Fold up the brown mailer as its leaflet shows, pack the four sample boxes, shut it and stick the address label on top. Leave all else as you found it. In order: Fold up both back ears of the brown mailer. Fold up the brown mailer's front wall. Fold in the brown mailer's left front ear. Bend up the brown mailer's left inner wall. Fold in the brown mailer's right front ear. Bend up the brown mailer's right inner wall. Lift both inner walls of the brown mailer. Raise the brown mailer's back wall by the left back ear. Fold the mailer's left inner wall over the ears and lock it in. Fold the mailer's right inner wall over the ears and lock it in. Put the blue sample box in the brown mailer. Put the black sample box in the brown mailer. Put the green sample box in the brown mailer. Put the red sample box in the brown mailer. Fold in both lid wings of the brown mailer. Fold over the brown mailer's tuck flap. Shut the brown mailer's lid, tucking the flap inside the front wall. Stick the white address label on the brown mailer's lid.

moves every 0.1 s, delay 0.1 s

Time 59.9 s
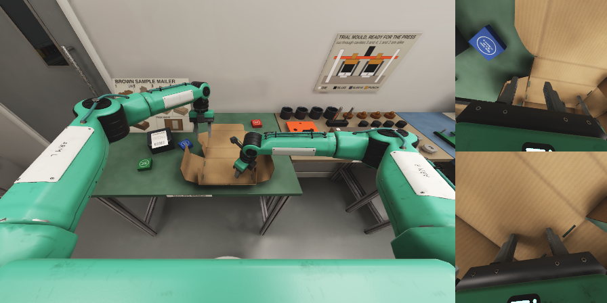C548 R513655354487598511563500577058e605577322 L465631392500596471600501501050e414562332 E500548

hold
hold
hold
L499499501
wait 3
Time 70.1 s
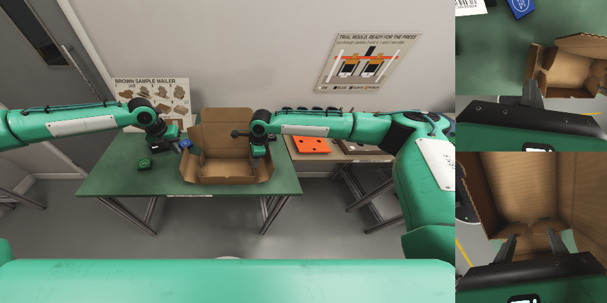C548 R526638358500600502496498600060e610564321 L443620356527596508596473503000e356551296 E500548

L482508499
L494503500499501500500
hold
hold
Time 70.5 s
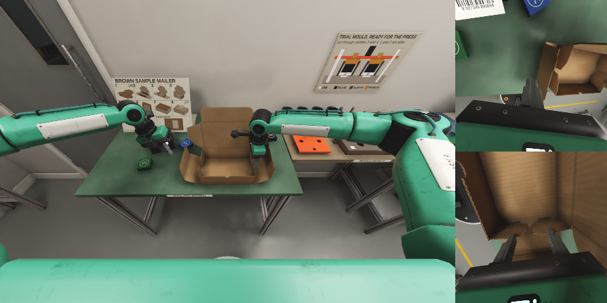C548 R527637358501600502496498600060e610564321 L435623356531595501595469502000e353553292 E500548

hold
hold
L501499499
L502500499
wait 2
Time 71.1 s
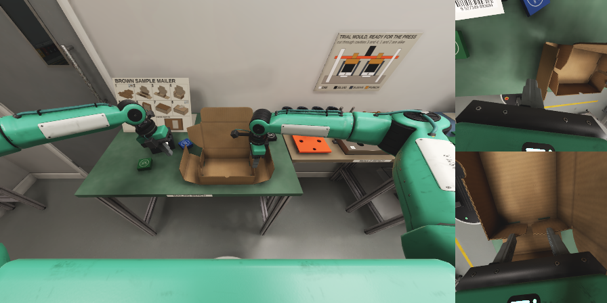C548 R526637358500600502496498600060e610564321 L435623356531595501595469502000e353553292 E500548

hold
L504516501
L507532502
L512538501e510514514
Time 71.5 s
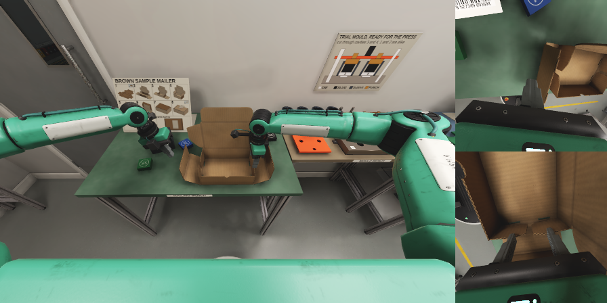C548 R526637358500600502496498600060e609564322 L436628356531595501595469502000e354554293 E500548

L516532500500501499515e511511514
L520519500500501493500e506511508
Re498502501 L522506500500500487530
L521499499500499484500
